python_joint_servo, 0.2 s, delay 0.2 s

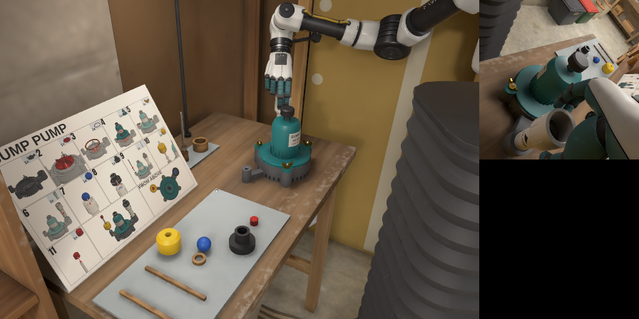R joints 16 49 84 86 -101 -85, 391 -425 965, 1 1 -100, 2 100 1, 59, tips 15 10 124, 24 84 125, 6 84 125, -10 40 65, -21 39 59. Torso joints 462. Base. Camera 441 643 1410, 6 -85 -52, -100 -7 0
arm.servo_j([0.277, 0.860, 1.474, 1.504, -1.760, -1.488])
arm.gripper.move(0.059)
arm.move_thumb(0.015, 0.010, 0.124)
arm.move_index(0.024, 0.084, 0.125)
arm.move_middle(0.006, 0.084, 0.125)
arm.move_ring(-0.010, 0.040, 0.065)
arm.move_little(-0.021, 0.039, 0.059)
torso.move(0.462)
base.move(0.000, 0.000, 0.000)

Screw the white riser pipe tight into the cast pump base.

arm.servo_j([0.211, 0.910, 1.526, 1.540, -1.640, -1.360])
arm.gripper.move(0.023)
arm.move_thumb(0.016, 0.039, 0.120)
arm.move_index(0.023, 0.070, 0.124)
arm.move_middle(0.006, 0.070, 0.123)
arm.move_ring(-0.010, 0.041, 0.064)
arm.move_little(-0.021, 0.039, 0.057)
